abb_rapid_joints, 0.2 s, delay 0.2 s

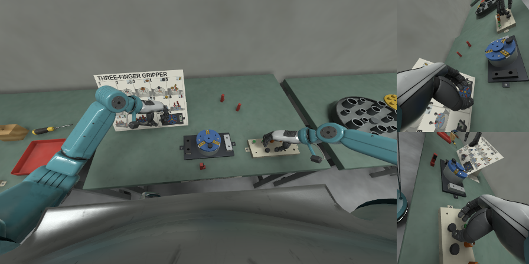R joints 9 79 -44 103 102 -29 -52, 340 -373 84, -1 0 -100, 64 77 0, 34, tips 15 23 125, 24 71 125, 7 71 125. L joints 31 29 -31 104 49 -75 -12, 466 139 171, 0 0 -100, -64 76 0, 30, tips 15 -24 124, 24 -70 125, 6 -69 125. Torso joints 459. Base. Camera 96 -5 651, 53 -4 -85, -8 -100 0
T_ROB_R: MoveAbsJ [9.3,78.7,-43.6,102.5,102.2,-28.8,-52.1], vmax, fine, tool0;
T_ROB_R: g_MoveTo 33.8;
T_ROB_R: Set_thumb [15.0,22.6,124.7];
T_ROB_R: Set_index [23.9,71.3,125.2];
T_ROB_R: Set_middle [6.5,71.5,125.3];
T_ROB_L: MoveAbsJ [30.8,29.1,-31.4,104.0,49.4,-75.1,-12.4], vmax, fine, tool0;
T_ROB_L: g_MoveTo 30.3;
T_ROB_L: Set_thumb [15.3,-24.1,124.4];
T_ROB_L: Set_index [23.9,-69.5,125.3];
T_ROB_L: Set_middle [6.4,-69.2,125.0];
Set_torso [459.3];
Set_base [0.0,0.0,0.0];

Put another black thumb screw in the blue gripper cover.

T_ROB_R: MoveAbsJ [9.1,76.9,-43.9,100.9,101.7,-28.7,-53.1], vmax, fine, tool0;
T_ROB_R: g_MoveTo 34.0;
T_ROB_R: Set_thumb [15.1,22.5,124.7];
T_ROB_R: Set_index [23.9,70.9,125.1];
T_ROB_R: Set_middle [6.8,71.0,125.6];
T_ROB_L: Set_thumb [15.3,-23.8,124.4];
T_ROB_L: Set_index [23.9,-69.8,125.3];
T_ROB_L: Set_middle [6.4,-69.7,125.2];
Set_base [0.0,0.1,0.0];
